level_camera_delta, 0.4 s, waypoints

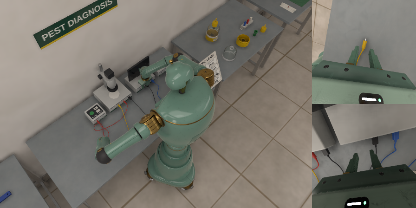R -91 1757 1254, -7 99 8, 73 0 68, 34. L -377 1797 634, -13 98 -16, -79 0 61, 30. Base. Camera 1854, 0 85 52, 100 0 0

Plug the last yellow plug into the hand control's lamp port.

R500500500 L494538492500504500500 B500500500
